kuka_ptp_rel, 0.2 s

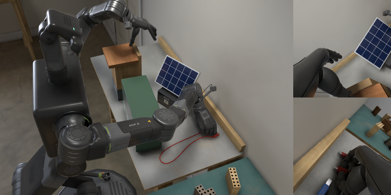R joints 77 -8 -95 38 -132 94 -47, 609 -50 -5, 16 0 -99, 19 -98 3, 1, tips 18 34 106, 19 57 108, 6 44 67, -10 40 60, -20 39 54. L joints 84 69 -43 131 74 -106 54, 386 307 316, 6 9 -99, -99 -9 -7, 96, tips 15 12 123, 21 -106 124, 4 -106 125, -13 -107 122, -28 -104 102. Torso joints 288. Base. Camera 92 -760 1049, 20 68 -71, 96 -28 0

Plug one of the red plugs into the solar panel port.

R: GRIP(0.0)
R: SET_middle({middle_x 0.0, middle_y 0.0, middle_z -1.8})
R: SET_ring({ring_x 0.1, ring_y 0.9, ring_z -1.4})
R: SET_little({little_x 0.0, little_y 0.0, little_z -0.9})
